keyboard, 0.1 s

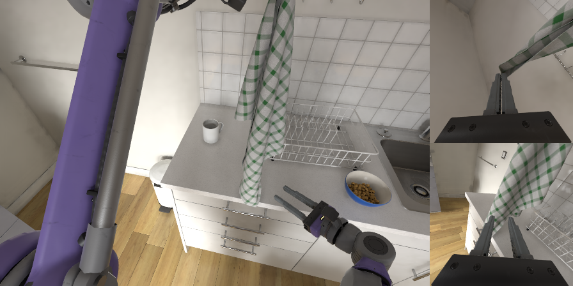R 205 544 347, -56 25 79, 74 -26 62, 30. L 114 -43 490, 81 -31 49, -11 74 66, 2. Camera 707, 0 69 72, 100 0 0

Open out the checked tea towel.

R> a4 f1 s1 l4 L> x2
